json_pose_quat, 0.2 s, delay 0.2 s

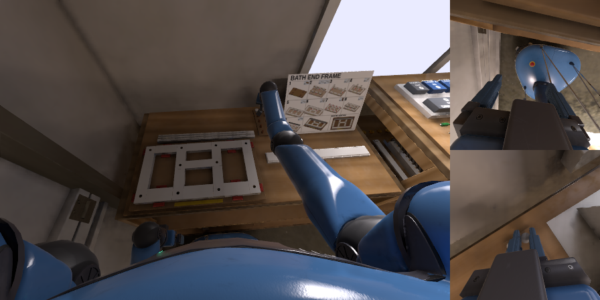R 826 -291 863, 50 -20 -85, -37 -93 0, 20. L 175 220 744, 0 0 -100, 0 -100 0, 94. Base. Head -4 56. Camera 102 -6 1502, 56 -4 -83, -7 -100 0
{"right": {"position": [0.826, -0.291, 0.863], "rotation": [0.052, 0.943, -0.181, 0.273], "gripper": 0.020}, "left": {"position": [0.175, 0.220, 0.744], "rotation": [0.001, 1.000, 0.001, 0.000], "gripper": 0.094}, "base": [0.000, 0.000, 0.000], "head": [-0.073, 0.978]}

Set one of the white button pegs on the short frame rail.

{"right": {"position": [0.778, -0.249, 0.897], "rotation": [0.031, 0.954, -0.108, 0.277], "gripper": 0.000}, "left": {"position": [0.174, 0.220, 0.744]}}
